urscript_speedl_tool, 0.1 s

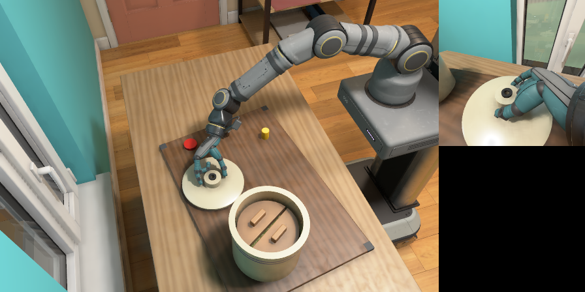R -62 896 601, 26 69 -67, -93 0 -36, 40, tips 13 3 105, 12 75 105, 5 37 62. Base. Camera 1742, -4 78 62, 100 5 0

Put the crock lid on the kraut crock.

speedl(in_tool([0.000, 0.000, 0.000, 0.00, 0.00, 0.00]), a=5)
rq_move(170)
set_thumb([0.000, 0.024, 0.001])
set_index([0.000, -0.028, 0.000])
set_middle([0.000, 0.000, 0.000])
set_base([0.000, 0.000, 0.00])
